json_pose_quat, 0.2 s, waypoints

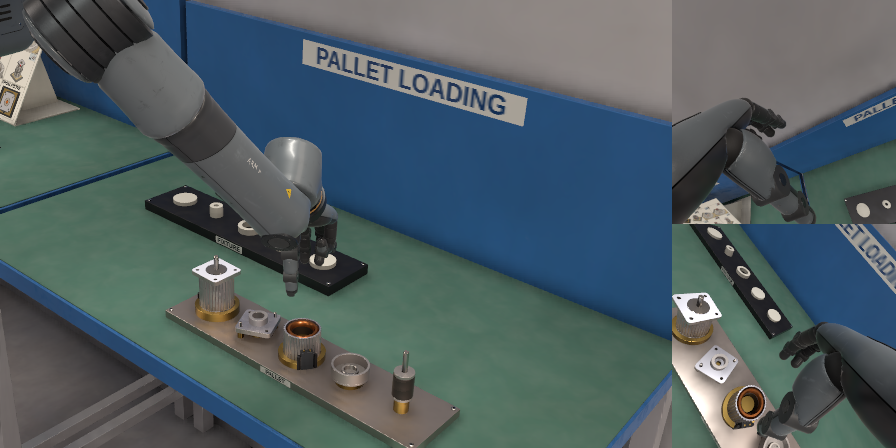R 236 -486 162, 0 -2 -100, 98 21 -1, 76, tips 17 0 124, 28 92 125, 6 93 125, -13 40 67. L 577 -54 647, 0 0 -100, -100 0 0, 96, tips 17 13 122, 29 -106 123, 6 -107 125, -18 -107 121. Camera -695 -1005 769, 80 40 -45, 47 -88 5
{"right": {"position": [0.236, -0.486, 0.162], "rotation": [0.006, 0.629, 0.777, -0.009], "gripper": 0.076, "thumb": [0.017, 0.000, 0.124], "index": [0.028, 0.092, 0.125], "middle": [0.006, 0.093, 0.125], "ring": [-0.013, 0.040, 0.067]}, "left": {"position": [0.577, -0.054, 0.647], "rotation": [0.000, -0.707, 0.707, 0.000], "gripper": 0.096, "thumb": [0.017, 0.013, 0.122], "index": [0.029, -0.106, 0.123], "middle": [0.006, -0.107, 0.125], "ring": [-0.018, -0.107, 0.121]}}

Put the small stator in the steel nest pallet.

{"right": {"position": [0.237, -0.486, 0.188], "rotation": [0.005, 0.630, 0.777, -0.008], "index": [0.028, 0.093, 0.125], "ring": [-0.013, 0.040, 0.066]}}
